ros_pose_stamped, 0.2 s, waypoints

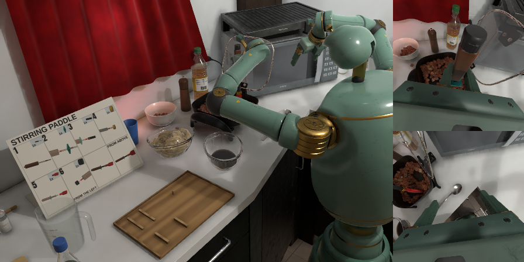R 441 -201 1194, 48 -12 -87, -26 -96 -1, 98. L 615 17 1191, 79 -27 -55, -33 -94 -1, 26. Base. Camera -498 1090 1801, 69 -51 -51, -63 -77 -8
right_pose: {position: {x: 0.4410, y: -0.2013, z: 1.1937}, orientation: {x: 0.958, y: -0.130, z: 0.254, w: 0.029}}
right_gripper: {position: 0.0984}
left_pose: {position: {x: 0.6149, y: 0.0166, z: 1.1906}, orientation: {x: 0.868, y: -0.150, z: 0.468, w: 0.073}}
left_gripper: {position: 0.0263}
base: {forward: 0.0000, left: 0.0000, turn_left: 0.000}

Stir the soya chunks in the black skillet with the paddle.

right_pose: {position: {x: 0.4409, y: -0.2017, z: 1.1936}, orientation: {x: 0.958, y: -0.130, z: 0.254, w: 0.029}}
left_pose: {position: {x: 0.6180, y: 0.0040, z: 1.1908}, orientation: {x: 0.877, y: -0.076, z: 0.472, w: 0.041}}
left_gripper: {position: 0.0002}
